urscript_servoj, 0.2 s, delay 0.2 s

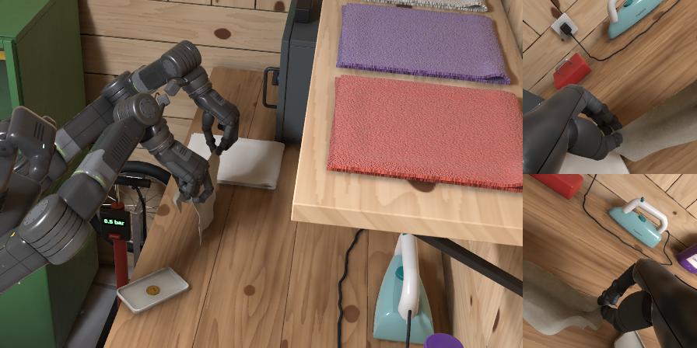R joints 152 3 -87 75 -87 95 -100, 543 74 136, 1 7 -100, 99 -13 0, 0, tips 13 39 123, 24 49 125, 6 60 124, -10 43 56, -22 42 51. L joints 143 52 -78 88 94 -93 30, 571 270 136, -1 -7 -100, -98 17 0, 0, tips 17 -35 124, 24 -48 125, 6 -47 124, -10 -43 56, -22 -41 51. Torso joints 77. Camera 805 -1278 1103, -7 83 -55, 99 12 5
servoj([2.6499, 0.0605, -1.5156, 1.3032, -1.5266, 1.6624, -1.7501]) # right
rq_move(255) # right
set_thumb([0.013, 0.039, 0.123]) # right
set_index([0.024, 0.049, 0.125]) # right
set_middle([0.006, 0.060, 0.124]) # right
set_ring([-0.010, 0.043, 0.056]) # right
set_little([-0.022, 0.042, 0.051]) # right
servoj([2.4886, 0.9138, -1.3534, 1.5391, 1.6460, -1.6298, 0.5306]) # left
rq_move(255) # left
set_thumb([0.017, -0.035, 0.124]) # left
set_index([0.024, -0.048, 0.125]) # left
set_middle([0.006, -0.047, 0.124]) # left
set_ring([-0.010, -0.043, 0.056]) # left
set_little([-0.022, -0.041, 0.051]) # left
set_torso([0.077])

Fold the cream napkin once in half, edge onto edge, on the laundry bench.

servoj([2.6577, 0.0795, -1.5024, 1.3483, -1.5155, 1.6712, -1.7340]) # right
set_thumb([0.016, 0.048, 0.120]) # right
set_index([0.021, 0.040, 0.122]) # right
set_middle([0.006, 0.059, 0.123]) # right
set_ring([-0.011, 0.042, 0.056]) # right
servoj([2.4970, 0.9342, -1.3443, 1.5839, 1.6504, -1.6492, 0.5684]) # left
set_thumb([0.016, -0.047, 0.121]) # left
set_index([0.021, -0.041, 0.122]) # left
set_middle([0.006, -0.043, 0.122]) # left
set_ring([-0.010, -0.042, 0.056]) # left
set_little([-0.021, -0.041, 0.051]) # left
